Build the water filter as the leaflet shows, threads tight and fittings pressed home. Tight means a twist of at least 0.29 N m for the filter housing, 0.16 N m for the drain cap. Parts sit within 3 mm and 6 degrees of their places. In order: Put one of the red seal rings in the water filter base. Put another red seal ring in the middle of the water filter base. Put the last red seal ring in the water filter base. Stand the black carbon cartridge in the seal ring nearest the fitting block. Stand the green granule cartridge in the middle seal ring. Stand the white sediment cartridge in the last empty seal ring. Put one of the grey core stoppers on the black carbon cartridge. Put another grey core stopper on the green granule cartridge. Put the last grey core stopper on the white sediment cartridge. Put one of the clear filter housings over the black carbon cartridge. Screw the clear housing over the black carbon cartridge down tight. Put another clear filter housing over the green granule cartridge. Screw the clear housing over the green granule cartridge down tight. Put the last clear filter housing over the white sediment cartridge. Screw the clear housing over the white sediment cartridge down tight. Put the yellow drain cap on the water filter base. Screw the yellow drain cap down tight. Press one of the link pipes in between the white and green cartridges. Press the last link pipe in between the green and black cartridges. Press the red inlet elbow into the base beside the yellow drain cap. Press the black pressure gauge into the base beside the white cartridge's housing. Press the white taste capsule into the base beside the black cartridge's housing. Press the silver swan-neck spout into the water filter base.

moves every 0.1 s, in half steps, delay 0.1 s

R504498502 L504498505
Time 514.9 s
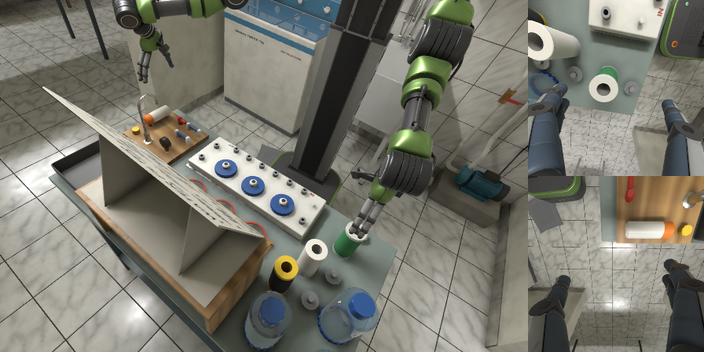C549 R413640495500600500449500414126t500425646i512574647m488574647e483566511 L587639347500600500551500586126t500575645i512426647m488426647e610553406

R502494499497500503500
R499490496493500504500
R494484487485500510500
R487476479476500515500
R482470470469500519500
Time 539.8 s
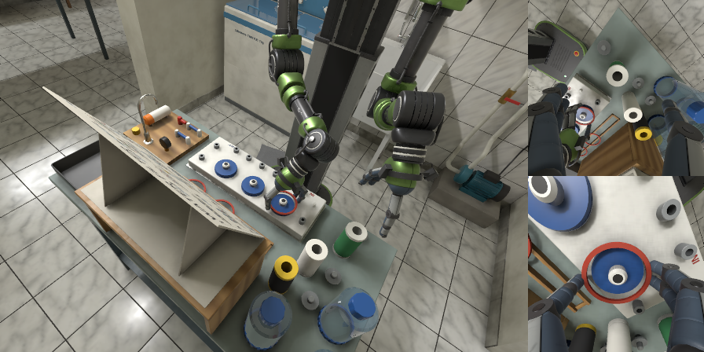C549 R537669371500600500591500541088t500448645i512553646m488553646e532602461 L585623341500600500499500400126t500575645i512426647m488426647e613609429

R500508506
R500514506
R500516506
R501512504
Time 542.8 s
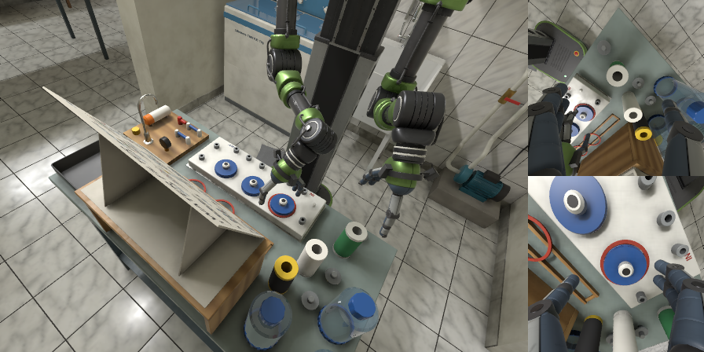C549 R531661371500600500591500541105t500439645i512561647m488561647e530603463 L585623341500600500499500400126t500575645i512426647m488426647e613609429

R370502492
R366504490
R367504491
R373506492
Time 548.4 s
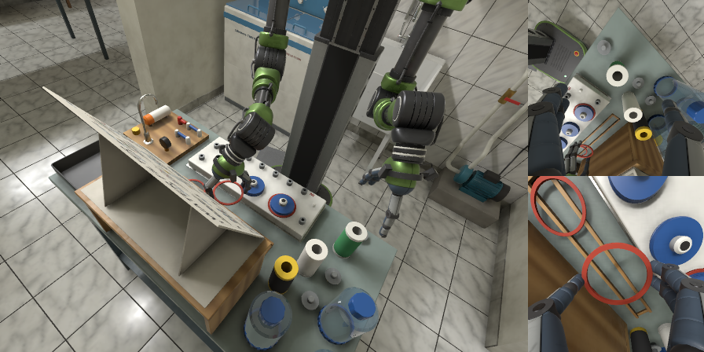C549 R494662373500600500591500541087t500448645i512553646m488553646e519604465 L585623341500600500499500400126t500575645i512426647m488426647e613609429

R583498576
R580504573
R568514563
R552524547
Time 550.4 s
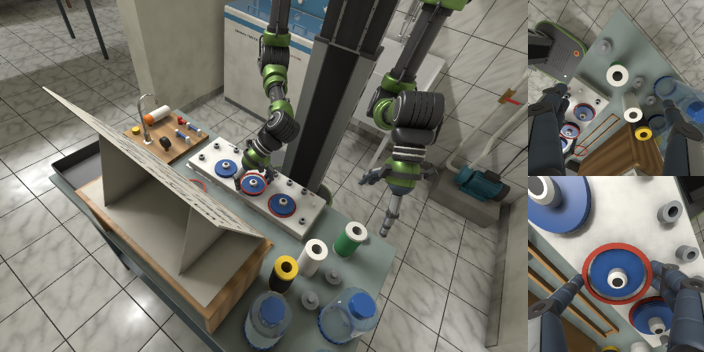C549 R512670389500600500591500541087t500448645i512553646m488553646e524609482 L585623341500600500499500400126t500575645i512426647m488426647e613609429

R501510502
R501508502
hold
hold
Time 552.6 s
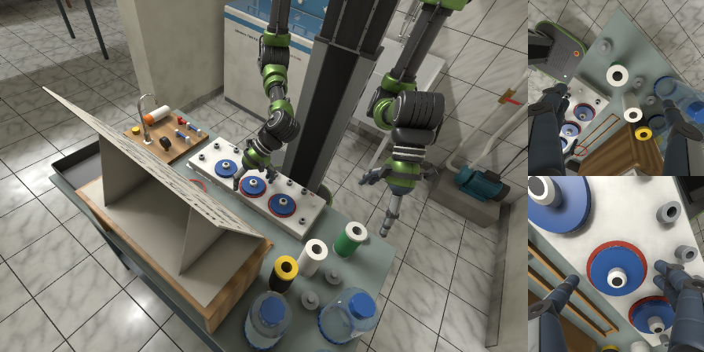C549 R512669389500600500591500541105t500439645i512560646m488560646e524609482 L585623341500600500499500400126t500575645i512426647m488426647e613609429

R466444501
R438460499
R412478497
R394490497
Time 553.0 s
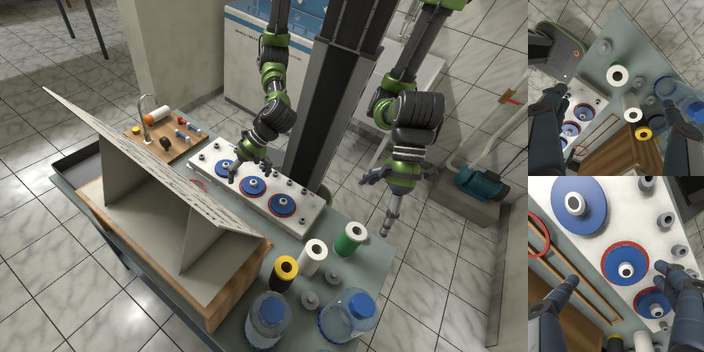C549 R507661389500600500591500541105t500439645i512560646m488560646e523609482 L585623341500600500499500400126t500575645i512426647m488426647e613609429

R384498495
R378504498
R377506499
R375506500
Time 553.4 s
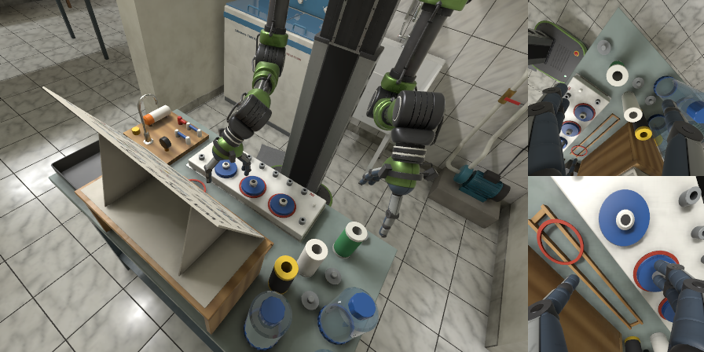C549 R489661388501600500591499541105t500439645i512560646m488560646e520608480 L585623341500600500499500400126t500575645i512426647m488426647e613609429

R378506501
R388512500
R402518498
R425532497
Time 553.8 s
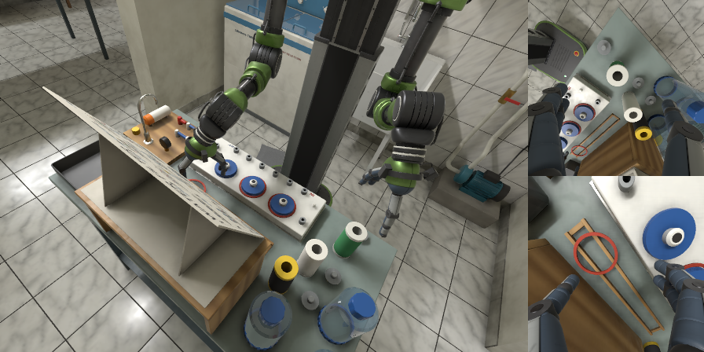C549 R470662387501600500591499541105t500439645i512560646m488561646e516607476 L585623341500600500499500400126t500575645i512426647m488426647e613609429

R448544495
R469554495
R483556496
R495548497
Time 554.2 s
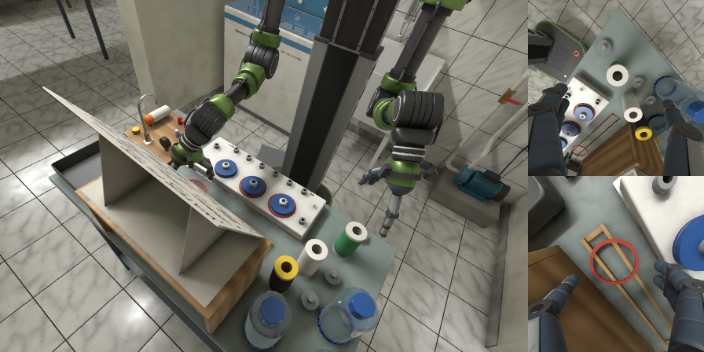C549 R461669386501600500591499541105t500439645i512560646m488561646e512606472 L585623341500600500499500400126t500575645i512426647m488426647e613609429

R499536498
R500520500
hold
hold
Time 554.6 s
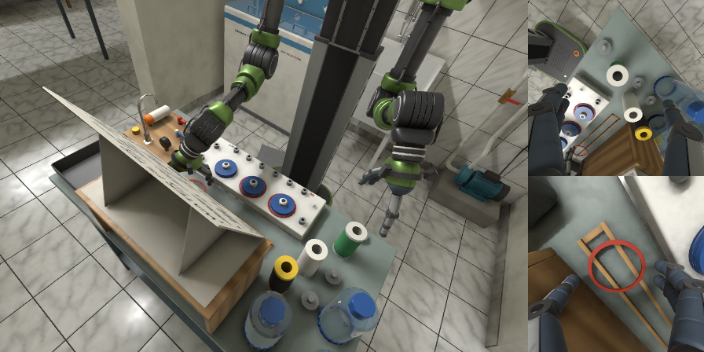C549 R461675386500600500591499541105t500439645i512560646m488561646e511605471 L585623341500600500499500400126t500575645i512426647m488426647e613609429

hold
R501502502
R501506502
R501514502
R501522502
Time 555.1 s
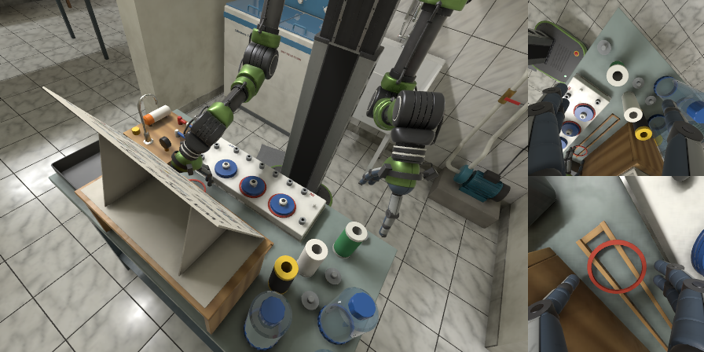C549 R461676386500600500591500541105t500439645i512560646m488561646e511605471 L585623341500600500499500400126t500575645i512426647m488426647e613609429

R501528502
R501530502
R501526502
R501518502
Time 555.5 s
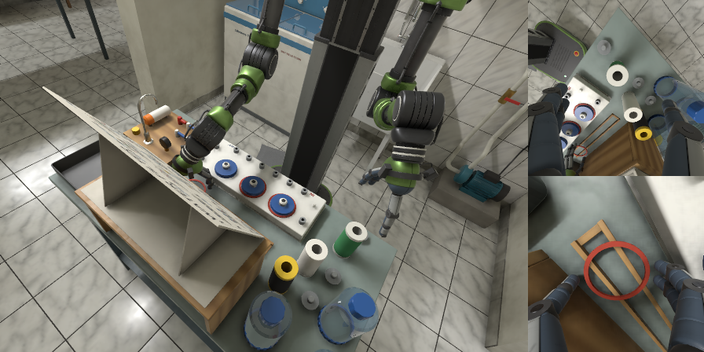C549 R461680386500600500591500541105t500439645i512560646m488561646e511605470 L585623341500600500499500400126t500575645i512426647m488426647e613609429

R501510502
hold
hold
hold
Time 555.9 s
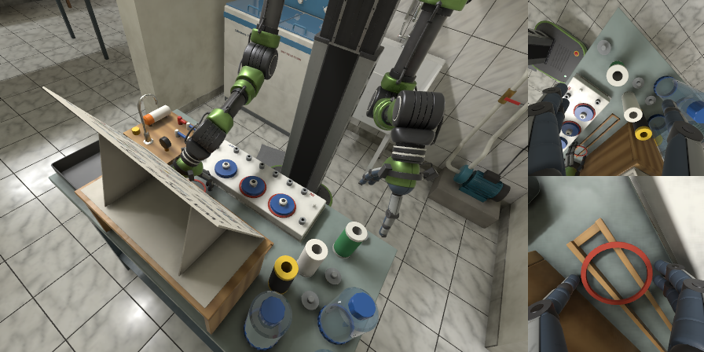C549 R461682385500600500591500541105t500439645i512560646m488561646e511605470 L585623341500600500499500400126t500575645i512426647m488426647e613609429

Rt500505500i500495500m500495500
Rt500513500i500487500m500487500
hold
Rt500502500i500498500m500498500
Rt500504501i500498501m500498501
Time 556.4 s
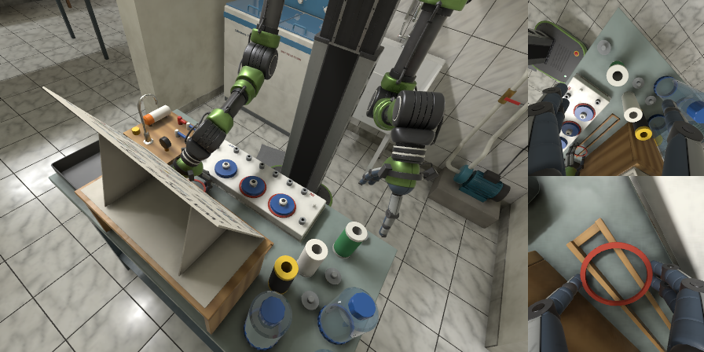C549 R461682385500600500591500541089t500446645i512553646m488553647e511605470 L585623341500600500499500400126t500575645i512426647m488426647e613609429

Rt500508501i500495501m500495501
Rt500510501i500493501m500493501
Rt500509500i500492500m500492500
Ri500492500
hold
Rt500509500
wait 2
R501490502
R503480503
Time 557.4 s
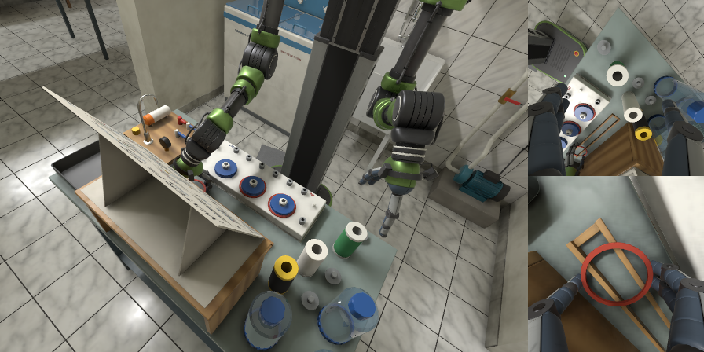C549 R461682385500600500591500541086t500448645i512552647m488551647e511605470 L585623341500600500499500400126t500575645i512426647m488426647e613609429

R503462503
R504444505
R504428505
R505420506
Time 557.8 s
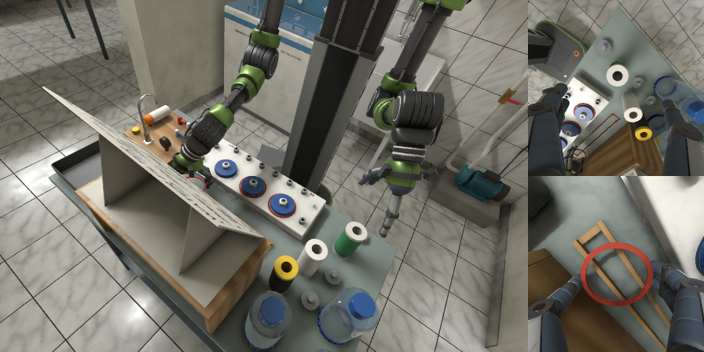C549 R461676386500600500591500541086t500448645i512552647m488551647e511605471 L585623341500600500499500400126t500575645i512426647m488426647e613609429

R512424514
R523432523
R542448535
R558462545
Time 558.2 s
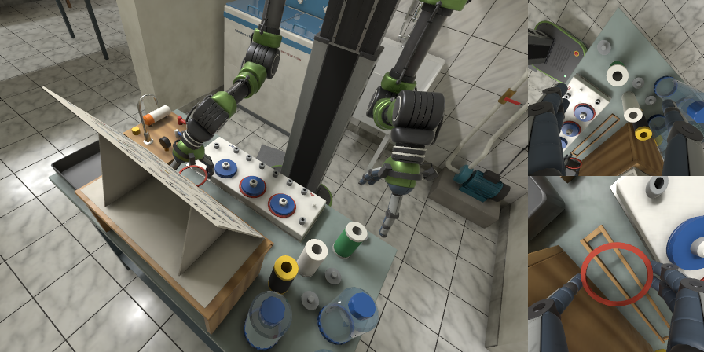C549 R463665388500600500591500541086t500448645i512552647m488551647e513606474 L585623341500600500499500400126t500575645i512426647m488426647e613609429

R576478559
R586488565
R592496568
R588502567
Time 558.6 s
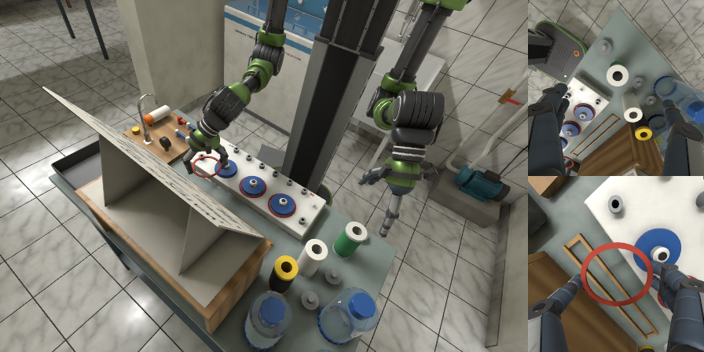C549 R475661396500600500591500541086t500448645i512552647m488551647e518609484 L585623341500600500499500400126t500575645i512426647m488426647e613609429

R574512557
R557524543
R535534528
R519540515
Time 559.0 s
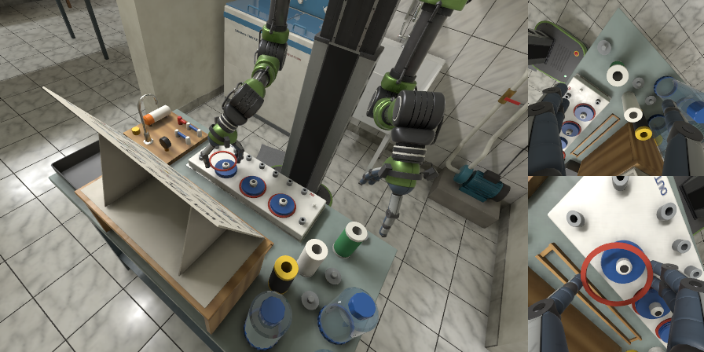C549 R486663405500600500591500541086t500448645i512552647m488551647e522610495 L585622341500600500499500400126t500575645i512426647m488426647e613609429

R509538508
R504528505
R503516503
hold
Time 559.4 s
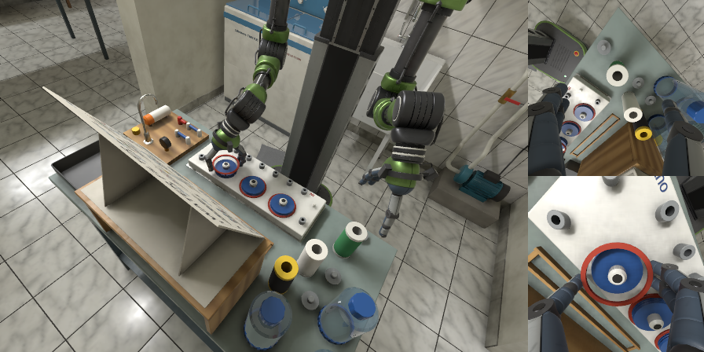C549 R488669406500600500591500541086t500448645i512552647m488551647e523610497 L585623341500600500499500400126t500575645i512426647m488426647e613609429

hold
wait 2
R498502501
hold
R498506501
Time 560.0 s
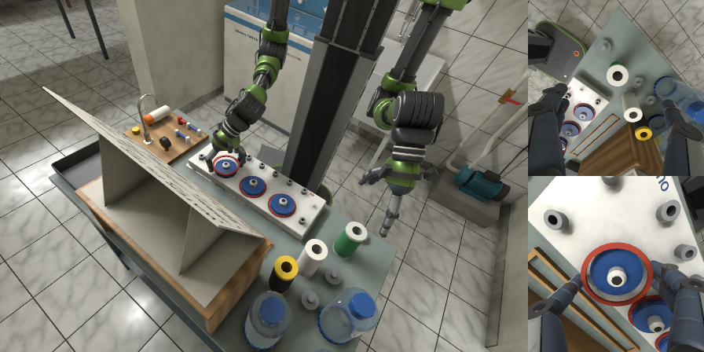C549 R488670406500600500591500541086t500448645i512552647m488551647e523610497 L585623341500600500499500400126t500575645i512426647m488426647e613609429

R501510502
R501514502
R501514502
R500510503
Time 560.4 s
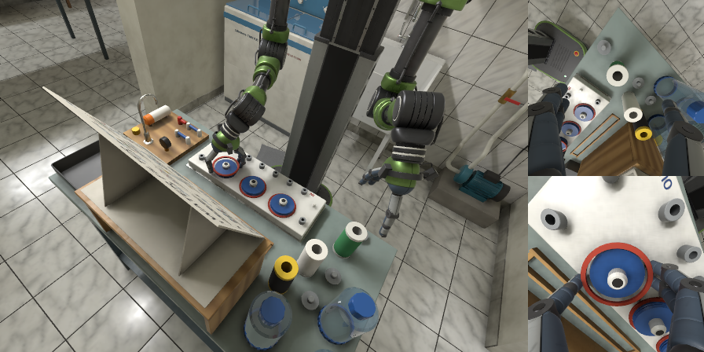C549 R488671406500600500591500541086t500448645i512552647m488551647e523610497 L585623341500600500499500400126t500575645i512426647m488426647e613609429

R500508503
hold
hold
hold
Rt500504500i500496500m500496500
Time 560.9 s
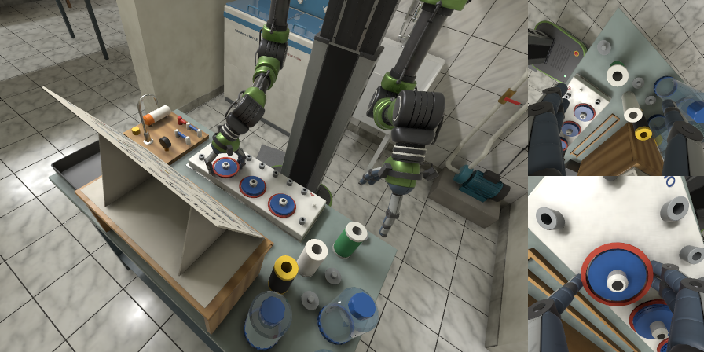C549 R488672406501600500591499541087t500448645i512552646m488552646e523610497 L585623341500600500499500400126t500575645i512426647m488426647e613609429

Rt500499500i500499500m500499500
Rt500498500i500501500m500502500
Rt500498500i500503500m500503500
Rt500497500i500505500m500505500
Rt500492500i500509500m500509500
Rt500491500i500510500m500510500
Rt500494500i500508500m500508500
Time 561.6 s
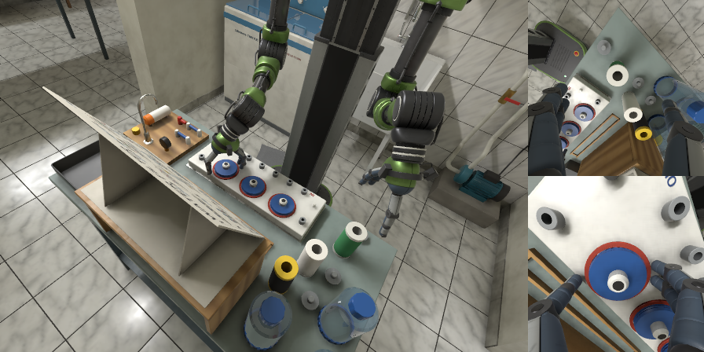C549 R488672406501600500591499541100t500441645i512558646m488558646e523610497 L585623341500600500499500400126t500575645i512426647m488426647e613609429

R503502503i500505500m500505500
Rt500501500
Rt500501500
Rt500504501i500496501m500496501
Rt500508501i500492501m500492501
Rt500510502i500490502m500490502
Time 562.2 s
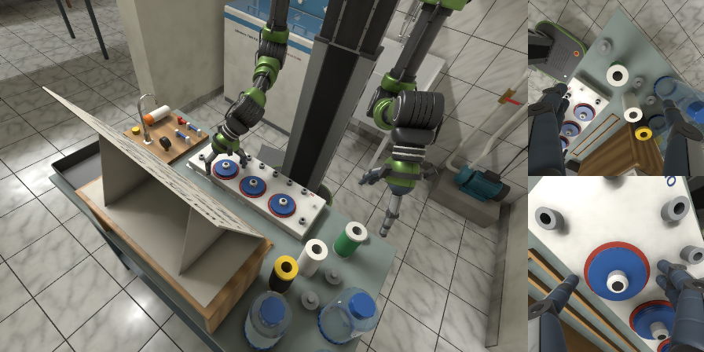C549 R488673406501600500591499541108t500439646i512564646m488564646e523610497 L585623341500600500499500400126t500575645i512426647m488426647e613609429

hold
Rt500505501i500494501m500494501
Rt500502500i500497500m500497500
R501500504t500500499i500499500m500499500 L497500500t500499500i500501500m500501500
R501492504t500499500 L492502497
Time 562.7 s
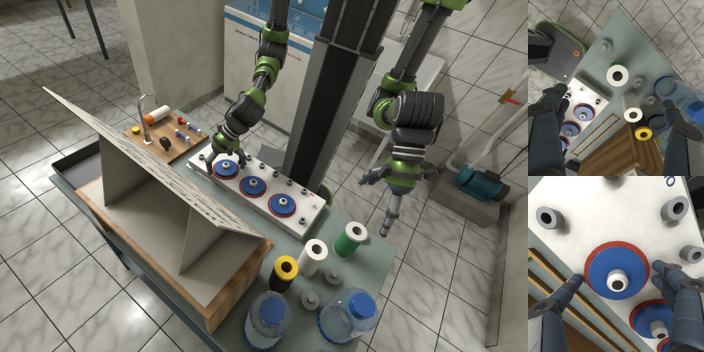C549 R488672406501600500591499541097t500444647i512558647m488558647e523610497 L585623341500600500499500400126t500575645i512426647m488426647e613609429

R501474504t500499500i500501500m500501500 L478504490t500498501i500502501m500502501
R500452503t500497500 L460508479500498500500t500492503i500506502m500506502
R498434507t500496499i500503499m500503499 L444510469500496500500t500495500i500505500m500505500
R493426517t500496499 L429514461i500503499m500503499
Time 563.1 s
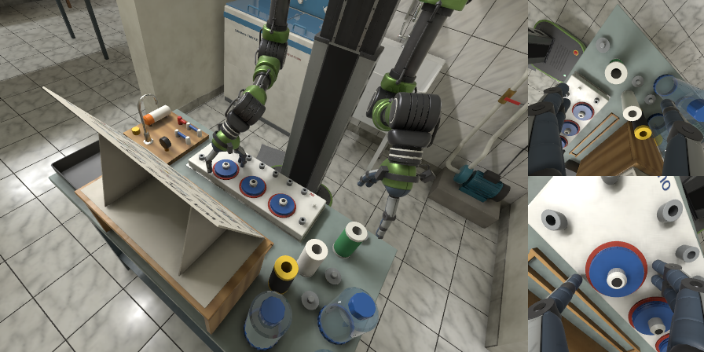C549 R488669406500600500591500541099t500442646i512558647m488558647e523610497 L582623340500600500499500400126t500572647i512428647m488428647e612609427

R487428533 L421516458500496500500t500500498i500502499m500502499
R477432552 L415518455498496501500t500498499i500503499m500503499
R468438573 L414516453498494501500t500496500i500504500m500504500
R460444588 L415516455t500495500i500504500m500504500
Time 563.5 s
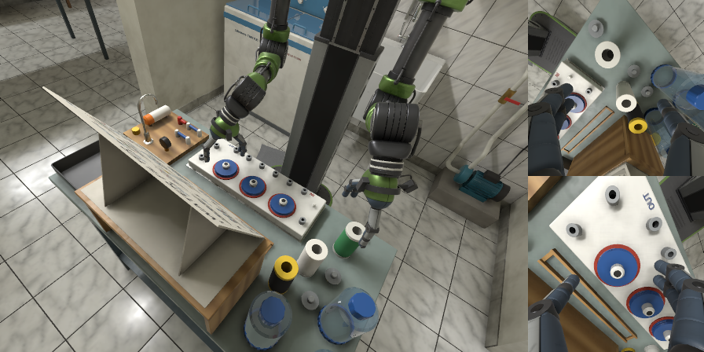C549 R486658410500600500591500541105t500439645i512561646m488561646e524610501 L570626333500600501501501400117t500568646i512434647m488434647e607607419

R457448599 L415516455498496501500t500496500i500504500m500504500
R455450603 L414516453498496501500t500496500i500504500m500504500
R454452605t500499500 L415518455t500496500i500504500m500504500
R454454605501502502500 L416520456500496500500t500496500i500504500m500504500
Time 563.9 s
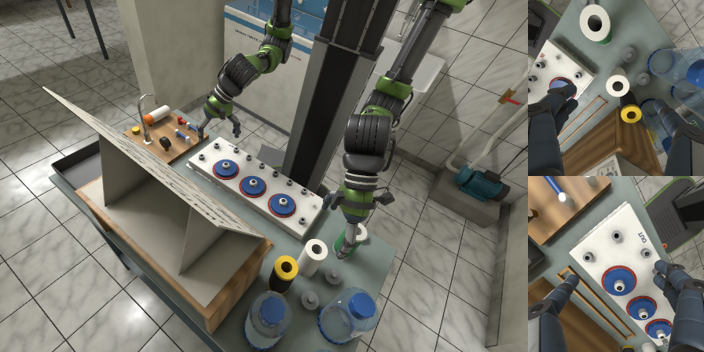C549 R480650424501600500591500541105t500439645i512561646m488561646e528609510 L557629325500600500504500400106t500562646i512439647m488439647e599603411

R451458605501506502500t500498500i500502500m500502500 L423522458500496500500t500496500i500504500m500504500
R447460603501510502500t500498500 L429526461498496501500t500496500i500505500m500505500
R444464603501514502500t500496500i500505500m500505500 L438530466498496501500t500496500i500505500m500505500
R440468601500518500500t500496500 L449536473t500496500i500505500m500505500
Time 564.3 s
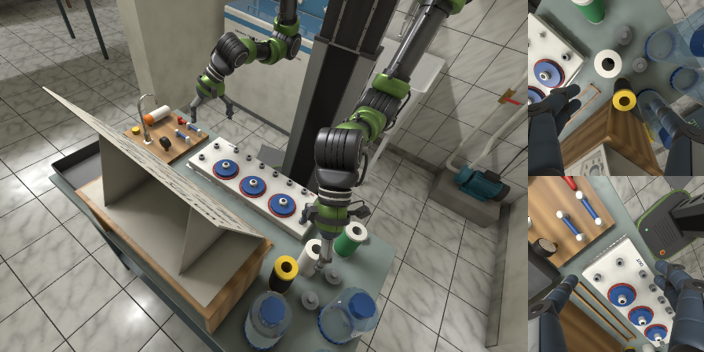C549 R472643440500600500592500539108t500437645i512562646m488562646e536607516 L544633318500600501506501400097t500558646i512444647m488444647e592598404

R435472599500522500500t500494500i500507500m500507500 L459542478t500496500i500504500m500504500
R430476599501526502500 L469546482i500502500m500502500
R429478597501528502500t500494500i500506500m500506500 L477548486t500490500i500507500m500507500
R430482593501528502500 L482546489t500498500i500502500m500502500
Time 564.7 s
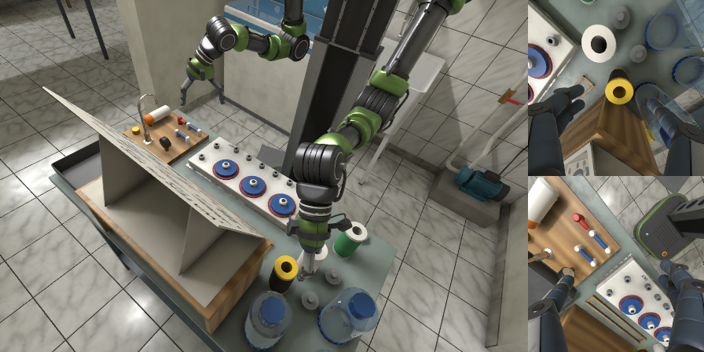C549 R461638455501600499596500529122t500430645i512569646m488569646e543606513 L537639314500600501507501400088t500553646i512448647m488448647e587595400

R440486580503524500500t500496500i500503500m500503500 L486540493t500501500i500499500m500499500
R453488562503518500500 L490528495i500498500m500498500
R470492542501512502500 L495516497
hold
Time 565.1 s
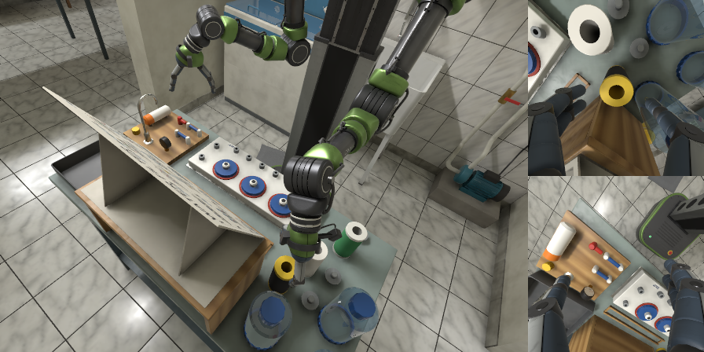C549 R451636468501600500599499515126t500425645i512574646m488574646e543607506 L534646312500600500507500400084t500551646i512450647m488450647e585594398

R495498512501504502500
R498498504
hold
hold
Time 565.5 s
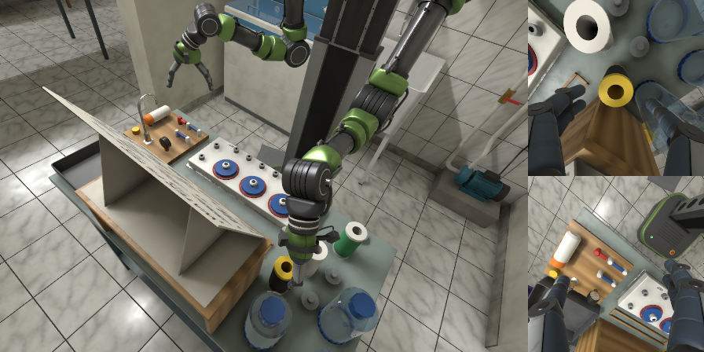C549 R449636471500600500599500512126t500425645i512574646m488574646e542607505 L533647312500600500507500400085t500552646i512450647m488450647e585593398

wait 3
R503498500 L503500500
hold
hold
R503500500
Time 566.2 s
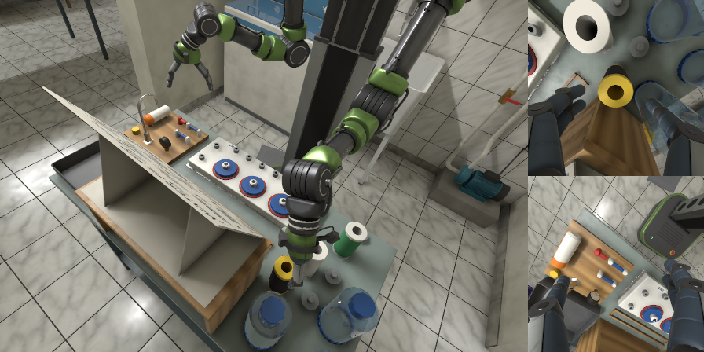C549 R449636471500600500599500512126t500425645i512574646m488574646e542607505 L534647312500600500507500400085t500552646i512450647m488450647e585593398

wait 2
L503504503
L503510503
L503524503
L504536502
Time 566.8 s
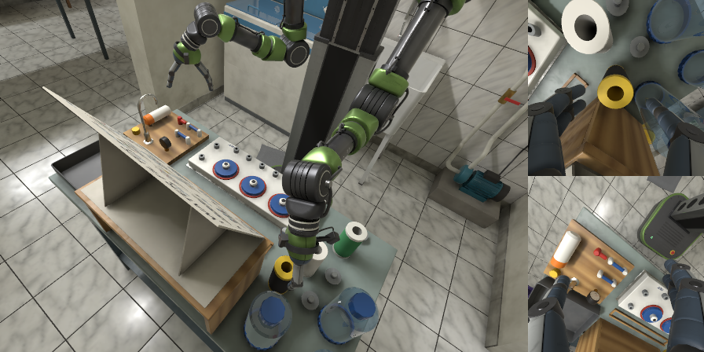C549 R449636471500600500599500512126t500425645i512574646m488574646e542607505 L534648312500600500507500400085t500552646i512450647m488450647e585593398

L504546502
L504548502
L504540502
L503530500
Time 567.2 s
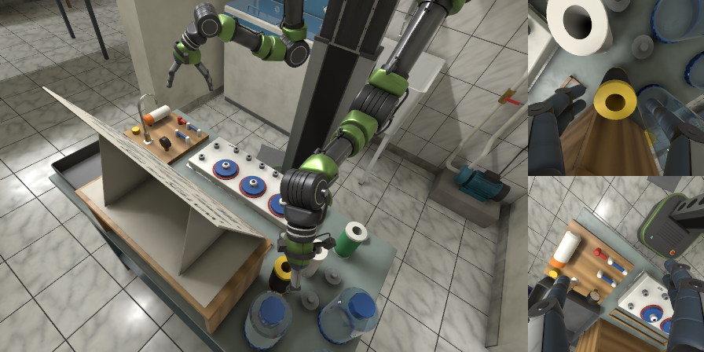C549 R449636471500600500599500512126t500425645i512574646m488574646e542607505 L534655312500600500507500400085t500552646i512450647m488450647e585593398

hold
L501508502
hold
hold
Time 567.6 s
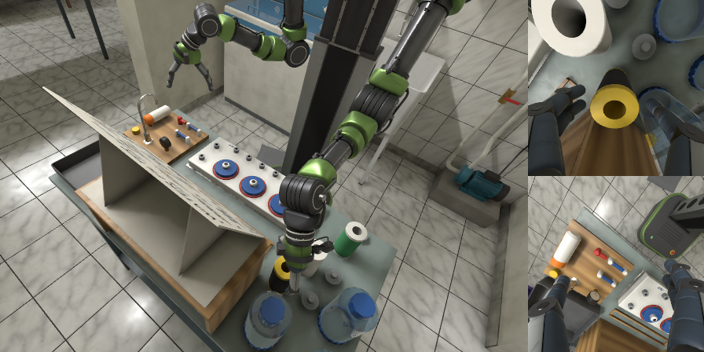C549 R449636471500600500599500512126t500425645i512574646m488574646e542607505 L534658312500600500507500400085t500552646i512450647m488450647e585593398

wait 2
Lt500493500i500508500m500508500
Lt500489500i500512500m500512500
Lt500489500i500512500m500512500
Lt500489500i500512500m500512500
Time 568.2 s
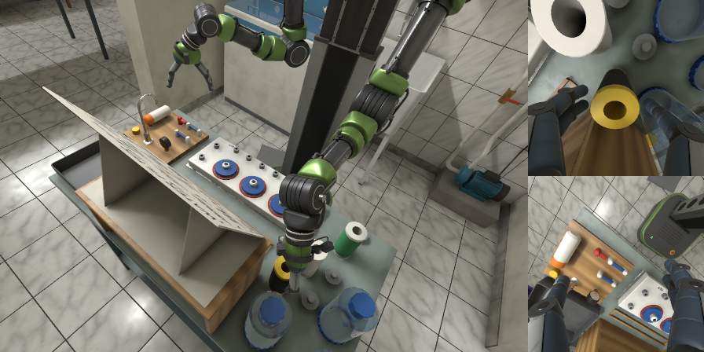C549 R449636471500600500599500512126t500425645i512574646m488574646e542607505 L534658312500600500507500400073t500546646i512456647m488456647e585593398

Lt500488500i500512500m500512500
Lt500488500i500512500m500512500
Lt500499500i500501500m500501500
Lt500491497i500506498m500507498
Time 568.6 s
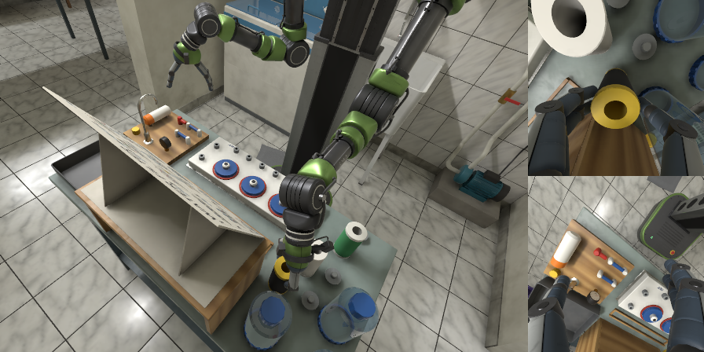C549 R449636471500600500599500512126t500425645i512574646m488574646e542607505 L534658312500600500507500400053t500536646i512467647m488466647e585593398

Lt500482495i500513497m500514497
Lt500476492i500518495m500519495
Lt500477494
Lt500477493i500520495m500520495
Lt500477494
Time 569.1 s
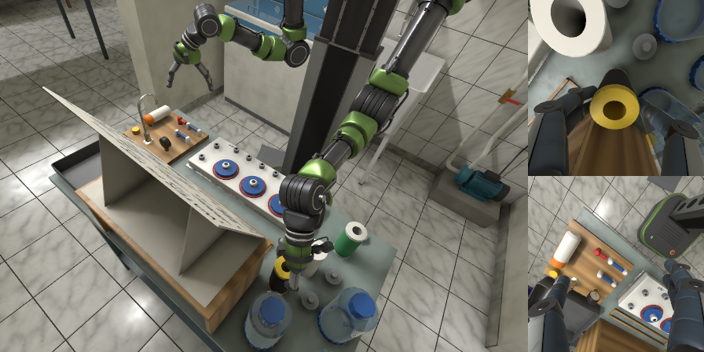C549 R449636471500600500599500512126t500425645i512574646m488574646e542607505 L534658312500600500507500400050t500534645i512467647m488466647e585593398

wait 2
L501488502
L501476502
L501454504
L501436507
L502424520
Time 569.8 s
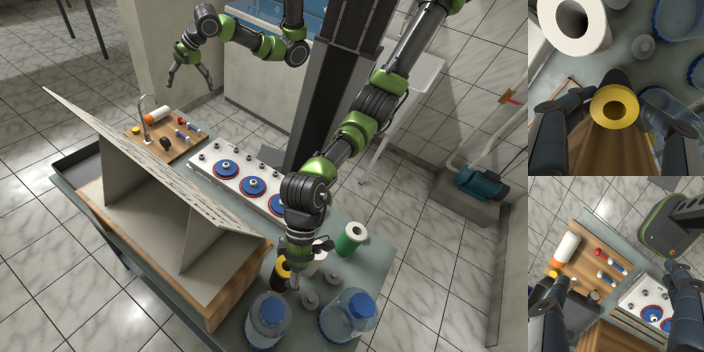C549 R449636471500600500599500512126t500425645i512574646m488574646e542607505 L534656312500600500507500400050t500534645i512467647m488466647e586594398

L502422536
L503430561
L502442584
L500452603
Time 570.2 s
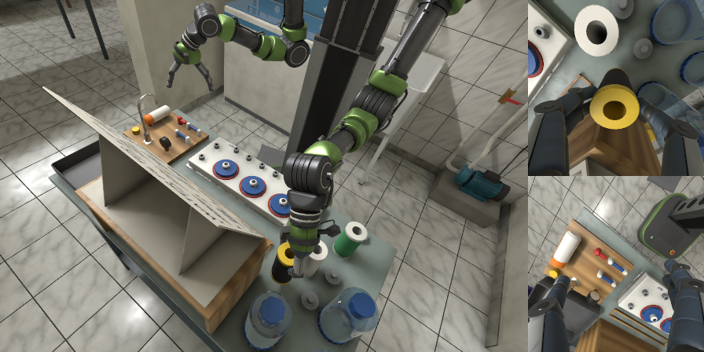C549 R449636471500600500599500512126t500425645i512574646m488574646e542607505 L534644316499600500507500400050t500534645i512467647m488466647e587596402

L498462616
L489470621
L477476619
L458484616
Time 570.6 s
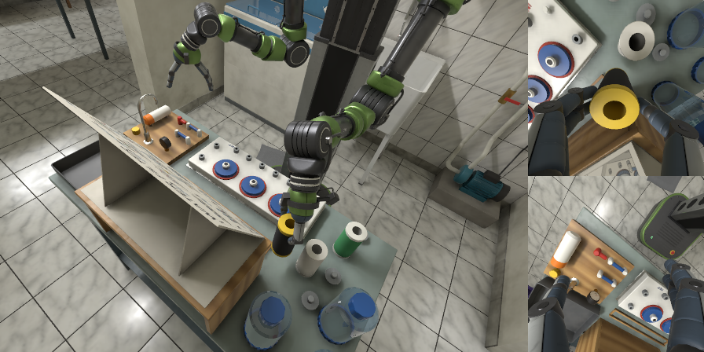C549 R449636471500600500599500512126t500425645i512574646m488574646e542607505 L534638333499600499507499400050t500534645i512467647m488466647e591601412

L445490613
L433496612
L429496610
L428498612
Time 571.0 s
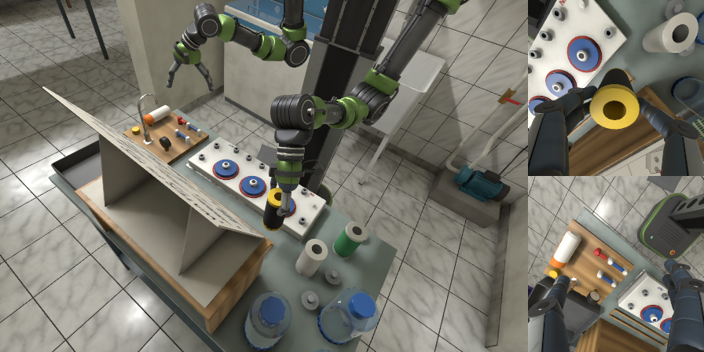C549 R449636471500600500599500512126t500425645i512574646m488574646e542607505 L526636351500600499507500400050t500534645i512467647m488466647e591603419

L429498610
L429498610
L429496610
L428496609
